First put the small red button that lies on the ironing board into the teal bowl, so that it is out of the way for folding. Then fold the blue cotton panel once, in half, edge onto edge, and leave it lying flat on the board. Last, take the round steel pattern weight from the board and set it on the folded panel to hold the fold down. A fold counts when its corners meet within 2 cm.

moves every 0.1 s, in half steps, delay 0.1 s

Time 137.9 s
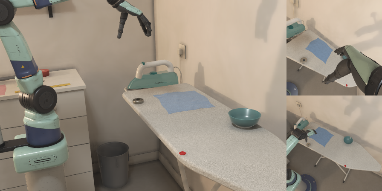C519 R484552593500600500594500533096t515488623i521606624m504606625r487607622l472604602e367519561

hold
Rm500498500
Ri498500500m500481499r500489501l500498501
Ri496500500m500456485r500458494l502476507
Ri495500500m502445462r502437467l506446496
Rm502460456r503450448l507439468
Ri498500500l505462455
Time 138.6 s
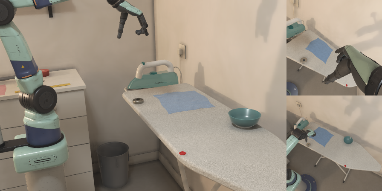C519 R484552593500600500594500533073t515488623i516605624m505548590r489543590l477549597e367519561

Rl501489465
Rm500499494l500500486
Rt500501500i500499500m500500495r500501495l500501494
R503508490500506500500t500512501i500489501
R511518473500514500500t500514501i500488501
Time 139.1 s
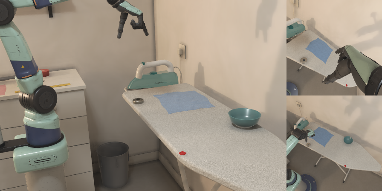C519 R484552593500600500594500533070t515489623i515604624m506543575r490540568l478538561e367519561

R519534448500524500500t500513499i500485495r500500499
R529548426500534500500t500511493i500486487
R535560409500542500500t500513485i500487484
R538566401500548500500t501510484i501490488
R538568397500550500500t501511489i501495495
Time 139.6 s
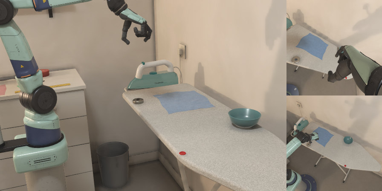C519 R489560581500600500599500514033t516513614i516579610m506544574r490540566l478539560e367518564

R538568397500550500500t500504496i500497499
R538568397498550500500t500505499i500497500
R538568395498550500500t500502499i500497499l500500499
R538568395498550500500t500508498i501492497m501500497r500500497l501501498
R540568395498550500500t500501499i500497499m501500500r500500499l501500500
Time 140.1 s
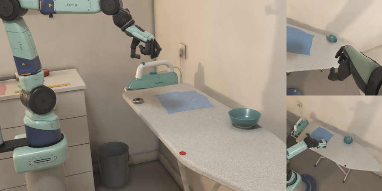C519 R497573560500600500598501479022t516521606i517572607m506544574r490540566l478539559e373517572

R540570397500550500500t501506498i501493498m500500498r500500498l500501498
R540570395500552500500t500497501i499504502m500500502r500500502l500500501
R538568395498552498500
R538568395498550498500e617518561
R538566399498550498500e623526556
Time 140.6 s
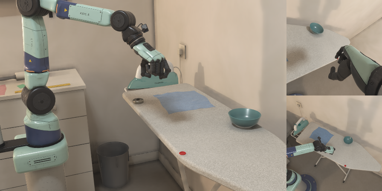C519 R505587540500600501585501447020t516522606i517572608m506543574r490540566l479539559e390516585

R537566403498550500500
R535560411498550500500
R530554422500550500500
R527552432500548500500
R524552436500544500500
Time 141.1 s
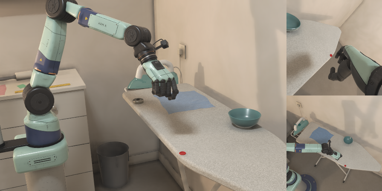C519 R512599522500600501562501421022t516521606i517572608m506544574r490540566l479539560e415523594

R527562430498534500500
R530574418
R532588413
R533594411
R527590424
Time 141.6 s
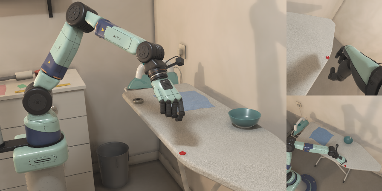C519 R518613506500600500546500411022t516521606i517572608m506544574r490540566l479539560e434533594

R522576440
R514552461
R508528479
hold
hold
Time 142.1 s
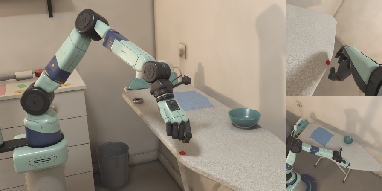C519 R521625496500600500546500411022t516521606i517572608m506544574r490540566l479539560e445540585

hold
R506520497500504500500
R513540495500506500500
R513558493500508500500
R511560495
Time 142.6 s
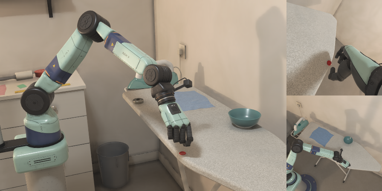C519 R523629496500600500545500410022t516521606i517572608m506544574r490540566l479539560e446541585

R507548495
R504536496
hold
R500510500
hold
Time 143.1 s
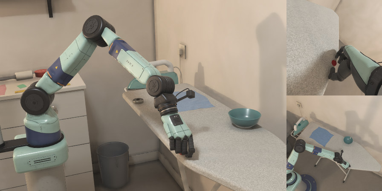C519 R524637495500600500543500410022t516521606i517572608m506544574r490540566l479539560e451546584

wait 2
Rt501505500i501495500
hold
Ri501495500
Ri500495500
Rt500501500i500495500
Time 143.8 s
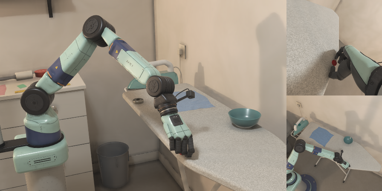C519 R524637495500600500543500410015t517526606i518568607m506544574r490540566l479539560e451546584

Rt500502500i500495500
Rt500503500i500495500
Rt500504500i500496501
hold
R500502500t500501499i500498499m500500499r500500499
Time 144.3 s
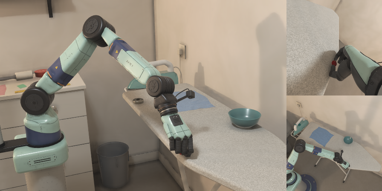C519 R524637495500600500543500410009t517528607i518561608m507544574r490540566l479539560e451546584

Rt501503498i501497498m500500497r500500497l500500497
hold
Rt501505498i501495498m500500497r500500497
Rm500500497r500500497l501501498
Rm500500497r500500497l501501498
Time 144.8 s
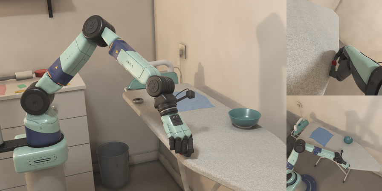C519 R524637495500600500543500410008t518529607i518562608m507544571r490540563l479539557e451546584

Rm500500497r500500497l501501498
Rm500500497r500500497l500500498
R500498500
R500490500m500500497r499501498l500501498
R500476500
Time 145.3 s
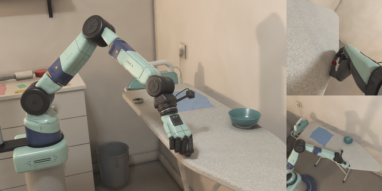C519 R524637495500600500543500410008t518529607i518562608m507544567r491540559l479540554e451546584

R500460500
R504438502m500501500r500502499
R509414507
R522404518500496500500
R537414532500486500500
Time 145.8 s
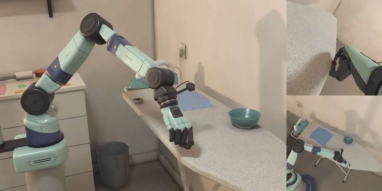C519 R524628496500600500543500410009t518530607i518562608m507544565r490542557l479541552e448543585

R558438548500474500500
R576462564500464500500
R591482577502456500500
R600490586502452500500
R606496589500452500500
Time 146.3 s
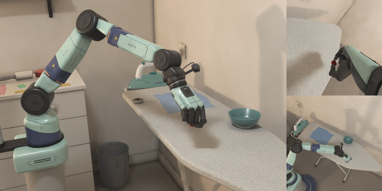C519 R535616505500600500558500418009t518530607i518562608m507545565r490543557l479541552e445540585

R610496591500452500500
R610498593500452498500
R610496593500452498500
R610498593502452498500
R612498593500450498500
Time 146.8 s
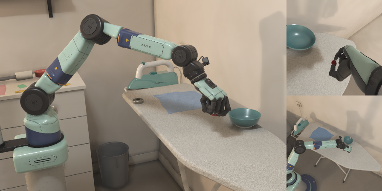C519 R557615524499600500581500442009t518530607i518562608m507545565r490543557l479541552e450545581

R610498593502450498500
R608498591500450498500
R599500582502454498500
R584506568500460500500
R563518552502470500500
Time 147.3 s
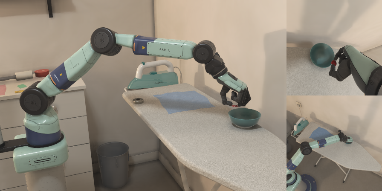C519 R579615542500600500596500473009t518530607i518562608m507545565r490543557l479541552e460557575

R545532538t499503498
R528536523502490498500
R515526511
hold
hold
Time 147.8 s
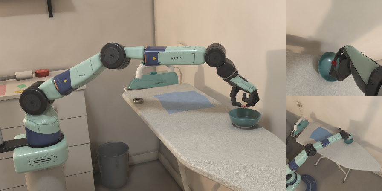C519 R588620550499600501599501486009t518530607i518562608m507545565r490543557l479541552e467570572

hold
hold
R500516498498502500500
R498534498
R498550498
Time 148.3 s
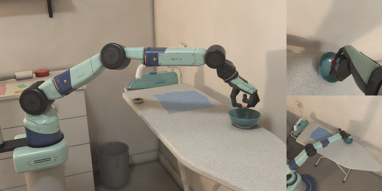C519 R588621550500600500599500486009t518530607i518562608m507545565r490543557l479541552e467570572

R498556498
R500548498
R500540500
R500524500
hold
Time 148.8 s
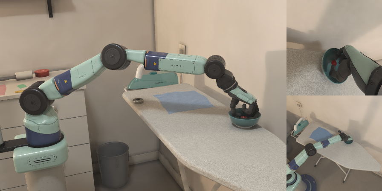C519 R588631549500600500599500486009t517530607i518562608m507545565r490543557l479541552e467570573

hold
hold
hold
Rt500502499i501497499
Rt500501500i500499500
Rt500498500i500502500
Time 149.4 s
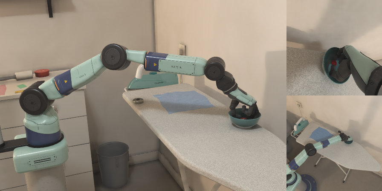C519 R588632549500600500599500486009t517530607i518562608m507545565r490543557l479541552e467570573

Rt500495500i499505500
Rt500495501i499507500
Rt500498500i499504500m500499504r500498504l500500502
Rt500500499i500502499m500499505l500500503
Rm500499505r500499504
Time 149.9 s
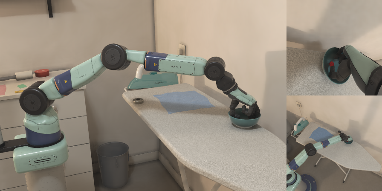C519 R588631549500600500599500486016t517525608i517568608m507544567r490541559l478541553e467570573

hold
Rr500500502l500499501
Rr500500501
hold
Rl501499501
hold
R500496500
R500478500
R500452500
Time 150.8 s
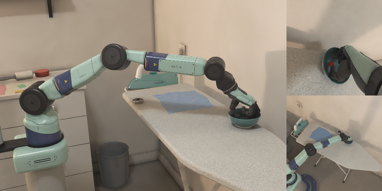C519 R588631550500600500599500486015t517526606i518568608m507543571r490541563l479540557e467570573

R500418500498500498500m500500502r500500501l500500501
R496394504r500500502l500500502
R480390522498502498500m500500503
R462400545500504498500r500500502e457422546
R439432573500506498500l500500501
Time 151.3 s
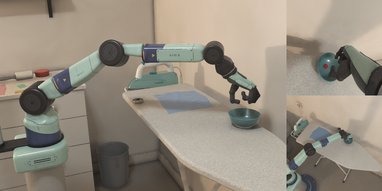C519 R587614551501600499599499485015t517526606i518568608m507543573r490541565l479539558e466567573

R425466589500508500500r500499501
R414490600500508500500
R410500604500510502500
R407502608500510502500
R409502608500510502500
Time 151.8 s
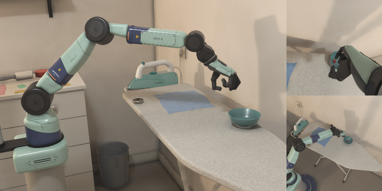C519 R571608569502600499598498480015t517526606i518568608m507543574r490540566l478539559e451546589

R409502608500510500500
R410502606500508500500
R410504606500508502500
R410504606500508502500
R411504606500510502500
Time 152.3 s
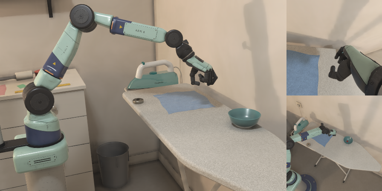C519 R553609590502600499596498473015t517526606i518568608m507543574r490540566l478539559e434535603

R410502606500510502500
R410502606500510502500e418482560
R409502608500510502500
R411504608500510500500
R411506606500510500500
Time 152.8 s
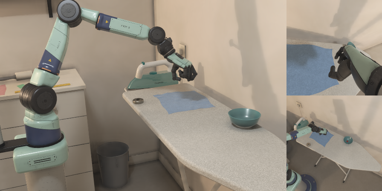C519 R535609612501600499594499467015t517526606i518568608m507543574r490540566l478539559e417530615

R411514606500512500500
R412522604500512502500
R416534600500510502500
R423544591498508502500
R437548572
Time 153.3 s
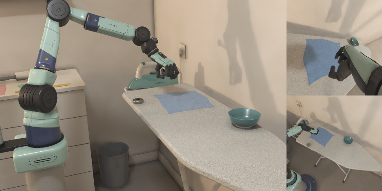C519 R517613632501600500592499460015t517526606i518568608m507543574r490540566l478539559e402530624

R453544554500504500500
R473530532
R486516517500502500500
hold
hold
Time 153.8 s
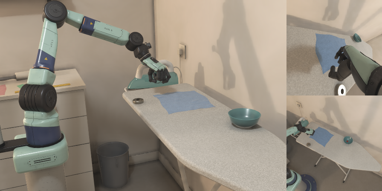C519 R510620641501600499591498458015t517526606i518568608m507543574r490540566l478539559e396532630

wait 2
Rt500498504i499503506m499500504r500500501
Rt500488513i499515515m499503520r500499514l501498505
Rt500477517i501528516m498524542r498511539l501500526
Rt500468512i503531509m498555545r497541553l497523546
Rt498475504i505520501m499552528r496567538l492558539
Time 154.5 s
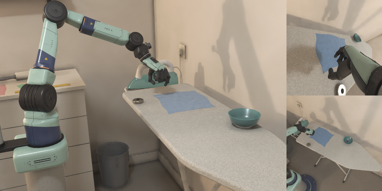C519 R509620641501600499591498458037t518514619i516585623m505547597r490539584l480536568e396532631

Ri503508499m500537508r499550515l492562515
Rt498495499m500517500r501523500l497537497
Rr501510498l500515494
Rl500506497
R500504498t500510501i500486501m500490499r500491499l500495503
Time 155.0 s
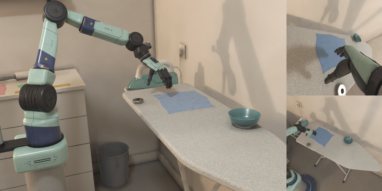C519 R509620641501600499591498458096t515488623i521606624m504605626r488602622l472601604e396532631

R502510498t500515501i500484501m500488499r500488500l500491504
R504520498t500514501i500487501m500489500r500488500l500490505
R506524499502500500500t500512500i500488500m500487500r500488500l500488502
R504528500t500512500i500488500m500488500r500488500l500488501
R504528500t500512500i500490500m500488500r500488500l500495500
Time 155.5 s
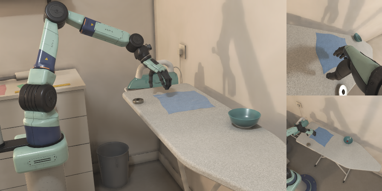C519 R510622641501600499591498458069t515505625i521587626m504591625r488590622l472589609e397533631

R502528500t500504500m500494500r500495500l500495500
R504526498t500502500i500497500m500495500r500495500l500497500
R502526498t500502500m500496500
R502528500t500505499i500496499m500498500
R500528500t500502500i501500500m500498500
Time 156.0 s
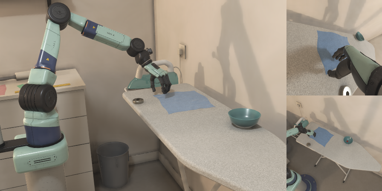C519 R511628641501600500591499458048t515515625i521577626m504578625r488578622l472579609e399535633

R500526500t500501500
R500522500i500502500
R500514500
hold
hold
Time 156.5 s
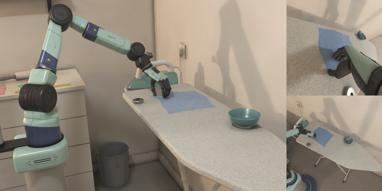C519 R511632641501600500591499458044t515517624i521577625m504576625r488577622l472579609e400536635

hold
R500506500
R500506500500500500500
hold
R500508500
Rt499501500
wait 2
Rt500505500i500496500m500495500r500495500l500495500
hold
